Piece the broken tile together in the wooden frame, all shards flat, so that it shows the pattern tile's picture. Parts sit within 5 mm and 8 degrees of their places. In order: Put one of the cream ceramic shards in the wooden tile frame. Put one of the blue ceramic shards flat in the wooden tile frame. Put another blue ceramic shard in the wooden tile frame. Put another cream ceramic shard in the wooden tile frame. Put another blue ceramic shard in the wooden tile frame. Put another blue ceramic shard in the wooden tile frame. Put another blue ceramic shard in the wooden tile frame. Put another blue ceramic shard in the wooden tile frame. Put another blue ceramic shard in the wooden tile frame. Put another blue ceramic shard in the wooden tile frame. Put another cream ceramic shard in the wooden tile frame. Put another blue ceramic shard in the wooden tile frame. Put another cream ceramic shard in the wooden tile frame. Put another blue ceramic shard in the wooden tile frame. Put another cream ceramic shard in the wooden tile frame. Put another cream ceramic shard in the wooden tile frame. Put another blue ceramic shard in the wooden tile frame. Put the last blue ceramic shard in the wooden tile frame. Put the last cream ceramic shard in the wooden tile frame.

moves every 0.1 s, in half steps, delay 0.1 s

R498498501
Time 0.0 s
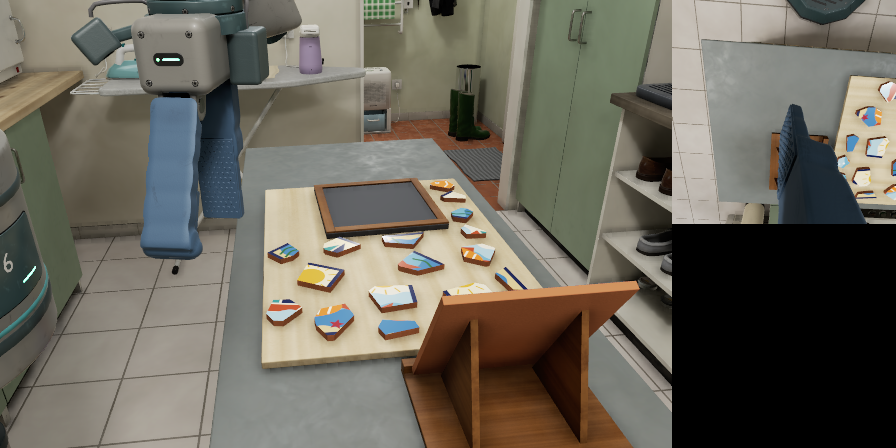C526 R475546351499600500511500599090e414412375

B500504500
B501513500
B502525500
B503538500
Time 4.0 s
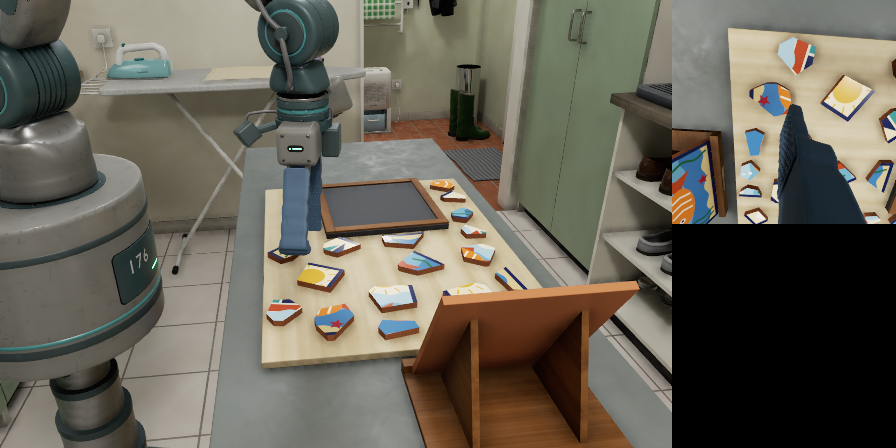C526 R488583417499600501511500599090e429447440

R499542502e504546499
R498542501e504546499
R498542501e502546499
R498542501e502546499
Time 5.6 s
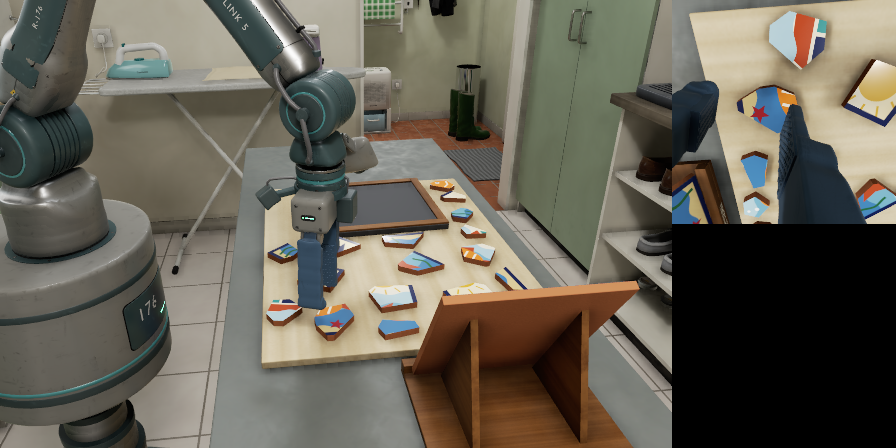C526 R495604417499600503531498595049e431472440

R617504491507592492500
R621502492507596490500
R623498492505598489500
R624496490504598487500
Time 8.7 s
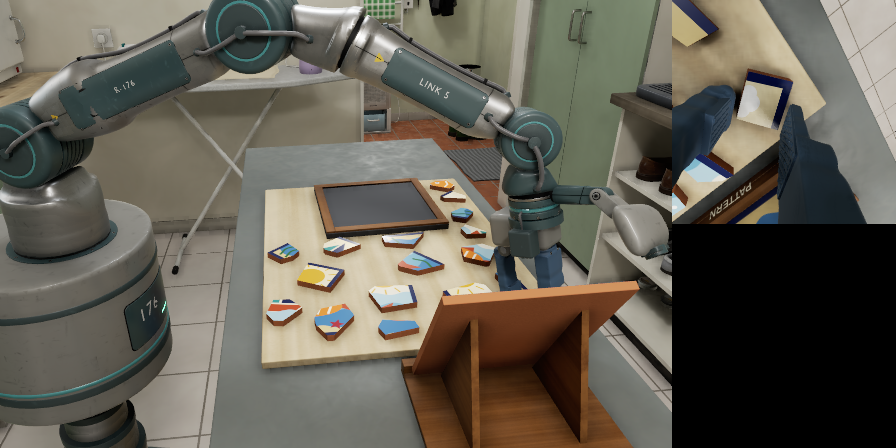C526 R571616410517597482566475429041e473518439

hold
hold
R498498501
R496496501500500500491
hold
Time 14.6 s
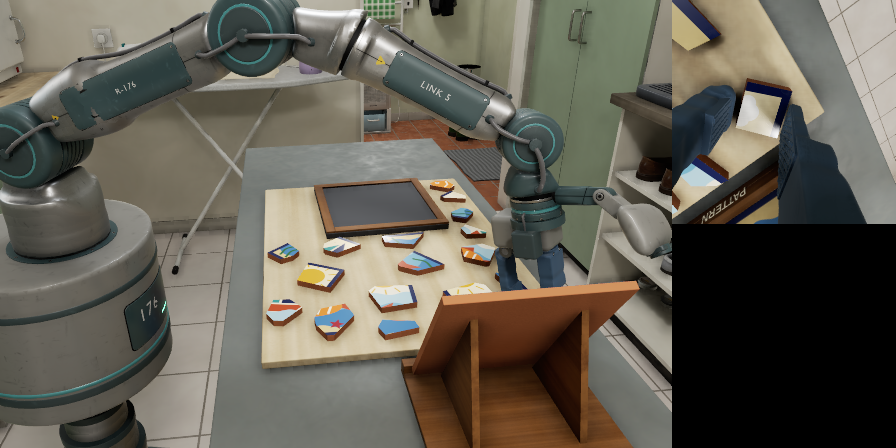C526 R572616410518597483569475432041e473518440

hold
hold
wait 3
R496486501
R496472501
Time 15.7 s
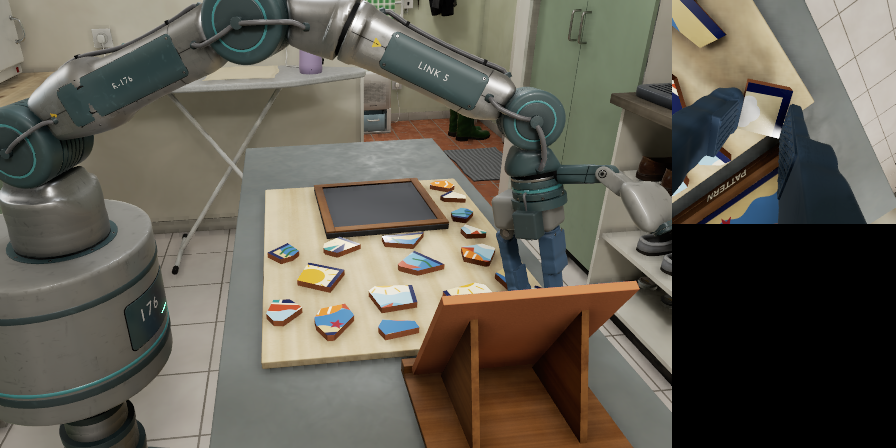C526 R572609411518597483569475432035e472515440

R476480595498480499500
R469492620500476500500
R465496634500474500500
R464496635501472502500
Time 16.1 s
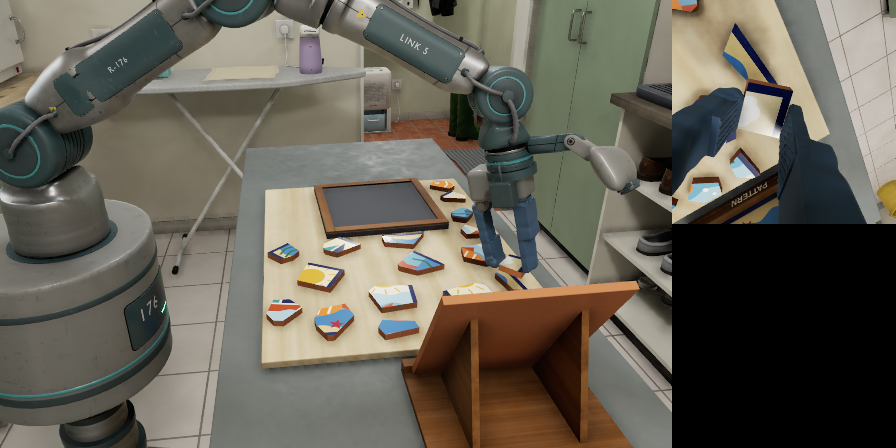C526 R568605427521597484577474442035e467504448

R464498635501472502500
R464500635502472501500
R464498635502472501500
R464496635502470501500
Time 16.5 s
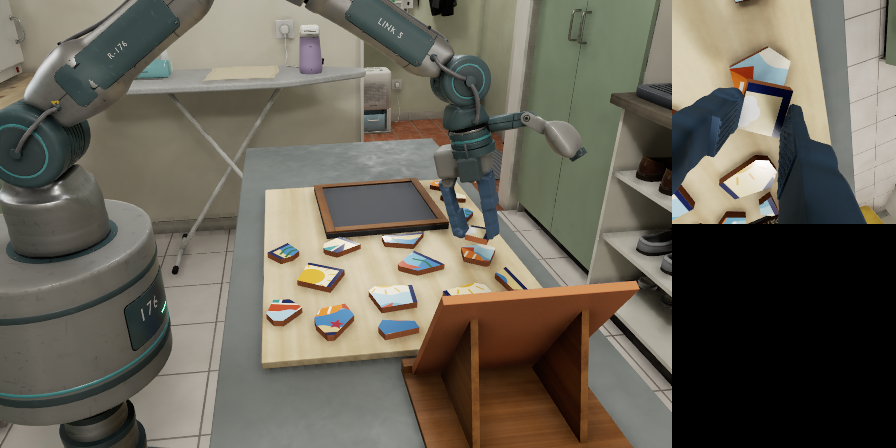C526 R560605458523597489588474460035e462497460

R464498635502470501500
R464498635502472501500
R464498635502472501500
R464498635502472501500
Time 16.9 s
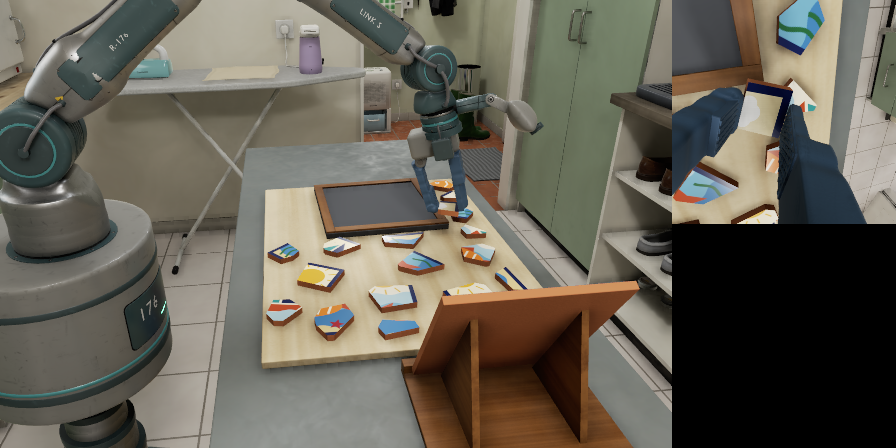C526 R553605485525597494594475478035e457492472

R465496634502472501500
R463496633502472501500
R464498631502472501500
R465502625502472501500
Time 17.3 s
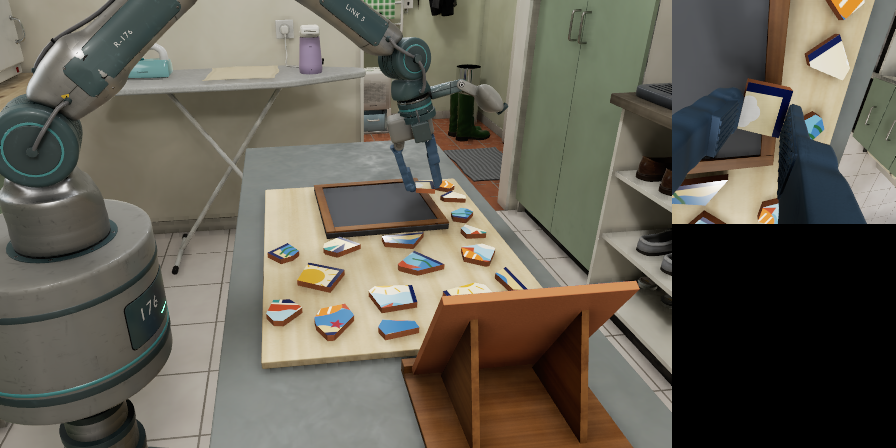C526 R546605513525597499597475497035e454492484

R471506606502476501500
R476508583502482501500
R483508551502490501500
R493502525
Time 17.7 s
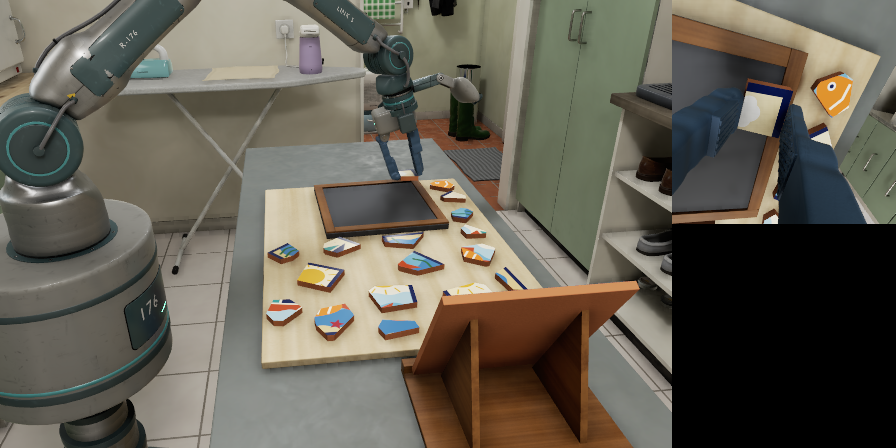C526 R540607533525597502596475512035e452494493

R496498507500498500500
hold
hold
hold
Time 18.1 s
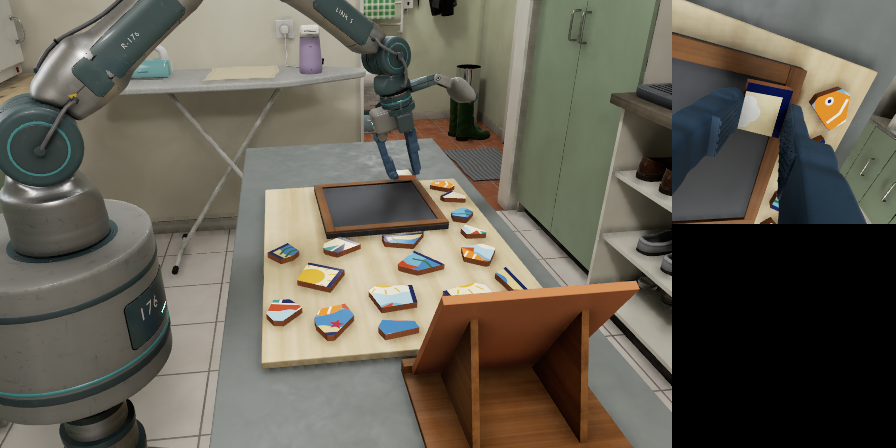C526 R540607535524597503596475513035e452495495

hold
hold
R499496496
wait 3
R497504495501500498500
R498514493502502499500
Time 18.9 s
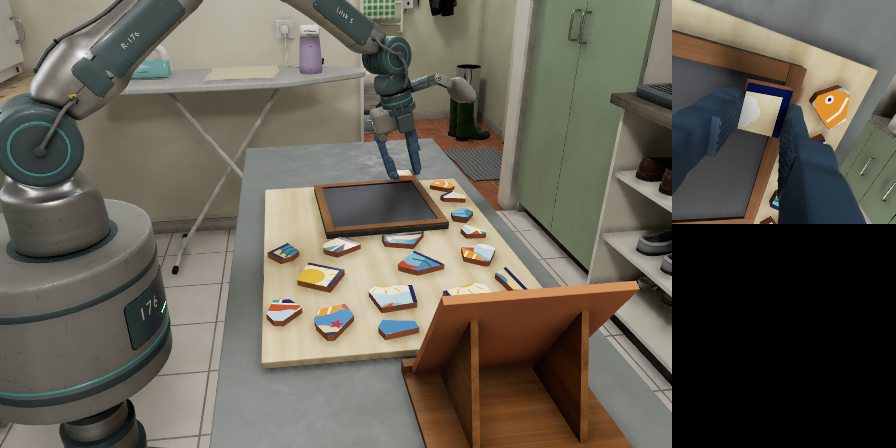C526 R540607535524597503596475513035e452495495

R498520493
R499518498
R498516499
R498512499
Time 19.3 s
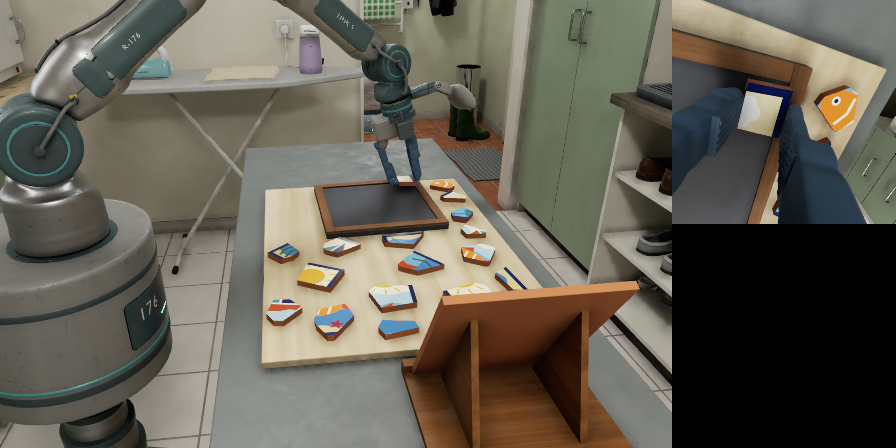C526 R540611534525597503596475512035e453496495

hold
R499498498500500500514
R499496498500500500503
hold
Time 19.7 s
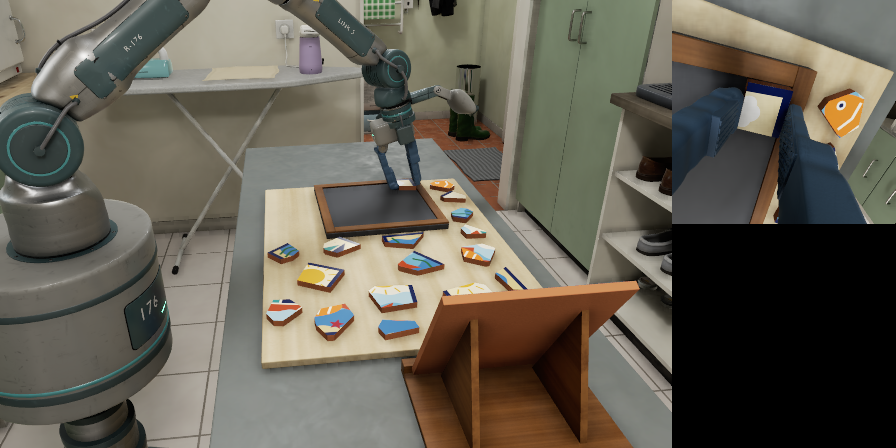C526 R540613534525597503596475512035e453497495

hold
hold
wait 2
R496490499
R496480499
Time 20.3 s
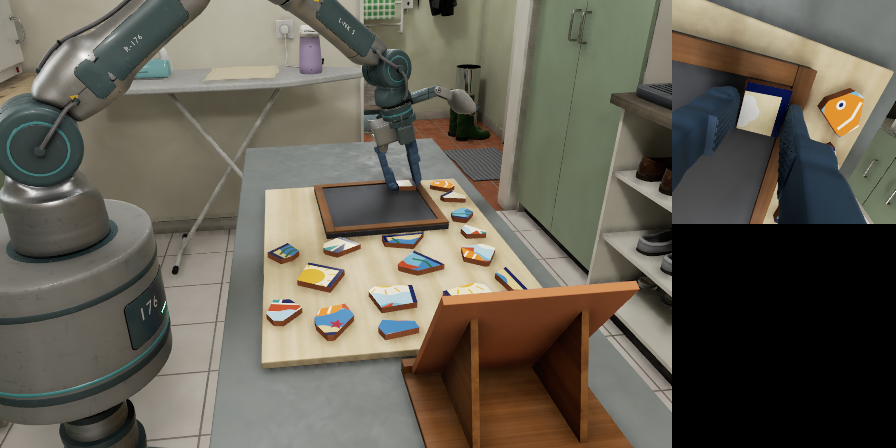C526 R540613534525597503596475512038e453497495

R497468497
R500462492500500500491
R507466471
R514474446501498498500
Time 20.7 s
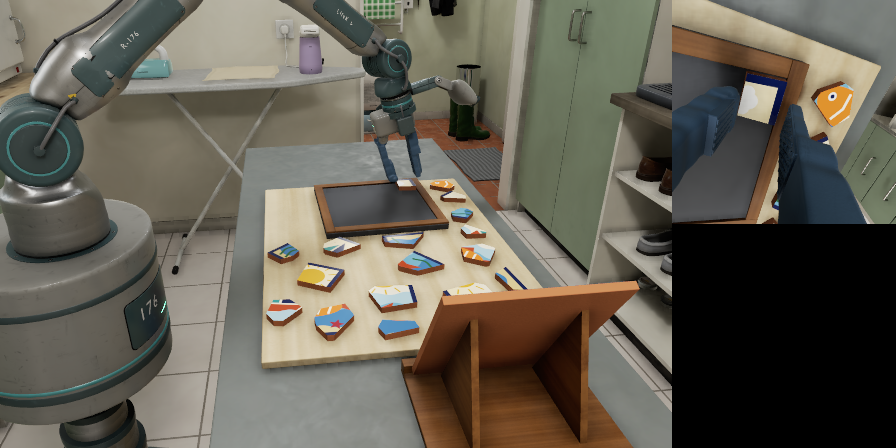C526 R540607533525597503596475512038e452495494

R524484411501498496500
R531492386499498496500
R536496371499498496500
R536496371499496496500
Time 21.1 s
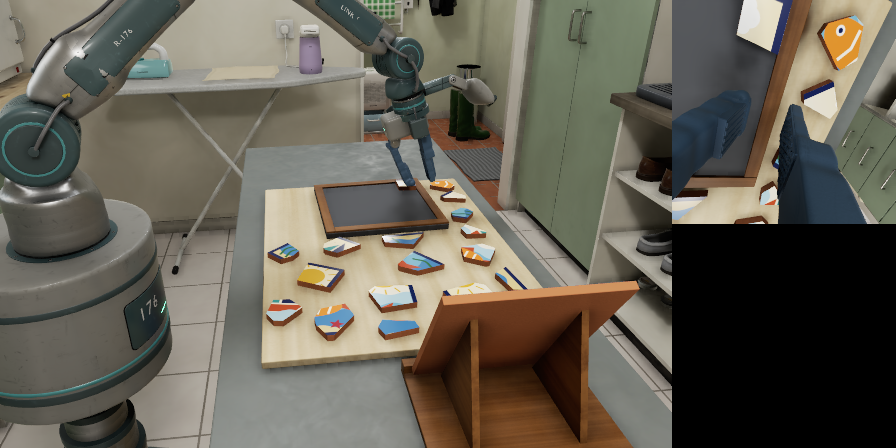C526 R546605515527596504595473514029e453492486

R536496371501496496500
R538496371499496496500
R536498369499498496500
R536498371499498496500
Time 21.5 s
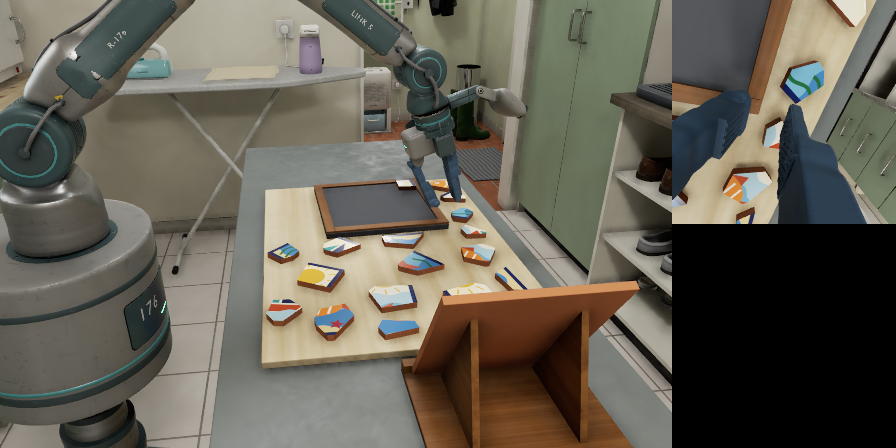C526 R554605489529595505594470517029e456491473

R536496371499498496500
R536496371499496496500
R535498373499496496500
R534504379501498496500
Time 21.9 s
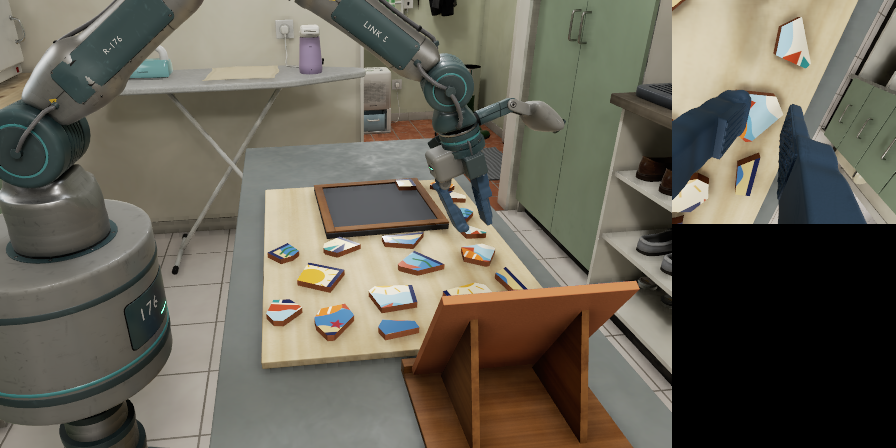C526 R562605463531595506593468519029e459493460

R530512398501498496500
R522518419499498496500
R513516450
R505510474
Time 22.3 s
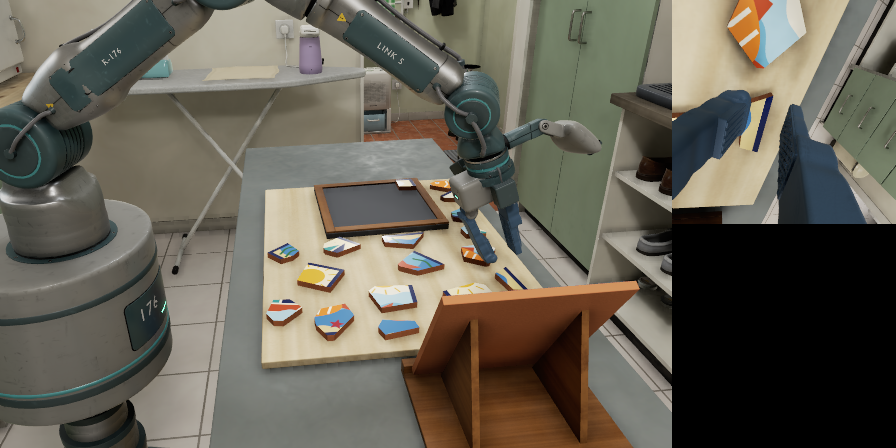C526 R568608444533594508592466520029e464499449

hold
hold
hold
hold
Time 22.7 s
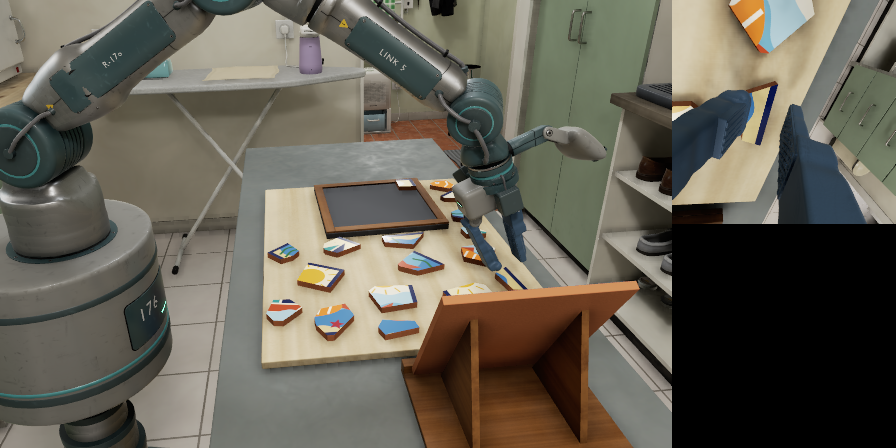C526 R569609442534594507592466520029e464501448

hold
R498498501
R497498503
hold
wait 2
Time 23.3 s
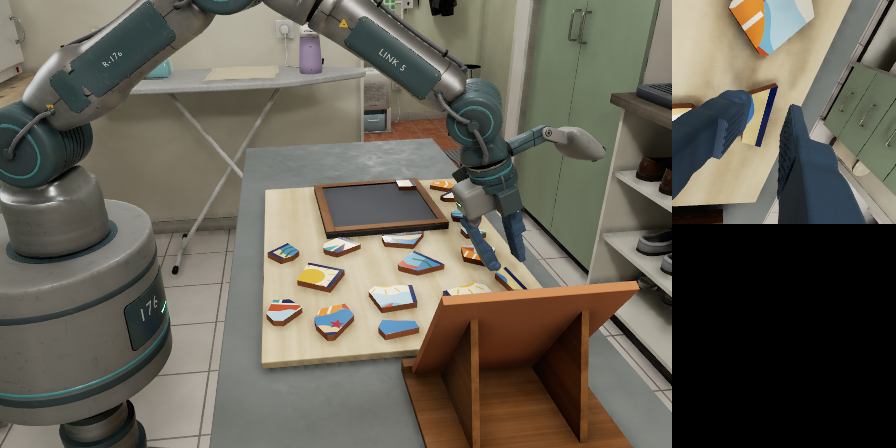C526 R569609443534594507592466520029e464501448

R498508499
R498522499
R498530499
R498528499
